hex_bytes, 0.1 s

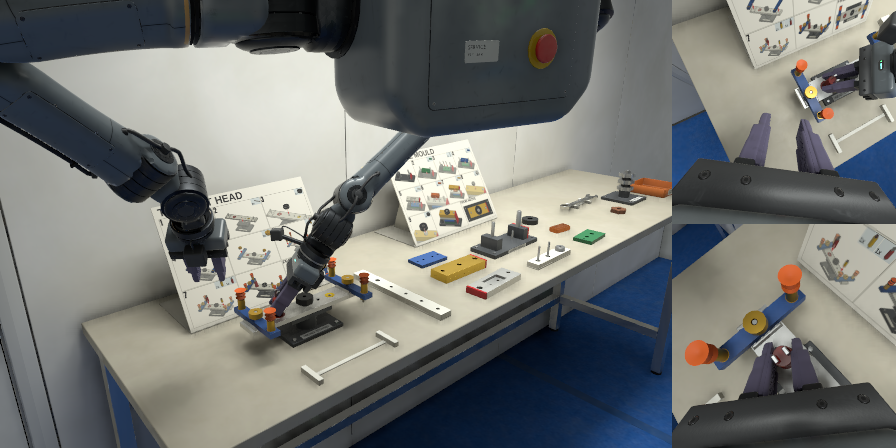R -141 534 1013, -59 80 -7, -11 0 99, 21. L -242 392 878, -2 86 51, 100 0 4, 34. Base. Camera 618, -1 33 94, 100 3 0

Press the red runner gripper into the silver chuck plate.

8067F98067F88107FCA87800800800800800800A24800800800
